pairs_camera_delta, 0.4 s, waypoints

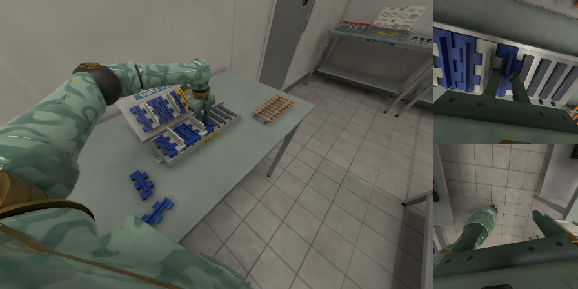R 544 161 177, 0 66 75, 90 33 -29, 110. L -60 -110 653, 1 66 75, 72 -53 46, 28. Base. Head 26 49. Camera 1340, 0 -66 -75

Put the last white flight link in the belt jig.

L: position x=-21 y=-36 z=-47 rotation rx=+0.1 ry=-1.7 rz=-1.9 | base forward=+0 left=+0 turn_left=+0.0
